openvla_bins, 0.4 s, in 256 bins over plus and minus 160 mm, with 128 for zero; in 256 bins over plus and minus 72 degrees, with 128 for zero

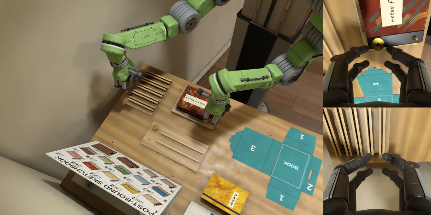R -142 -102 1070, 9 45 89, -49 80 -36, 20, tips 19 -18 146, 18 18 147, -18 18 146, -18 -18 146. L 222 35 1023, 10 45 89, 62 -73 30, 34, tips 19 25 147, 18 -25 147, -18 -25 146, -18 25 147. Base. Camera 1014, -9 -45 -89

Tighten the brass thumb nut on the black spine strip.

128 128 128 128 128 128 39 128 128 128 128 128 128 128 128 128 128 128 128 124 127 124 130 138 147 66 128 128 128 128 128 128 128 128 128 128 128 128 128 128 128
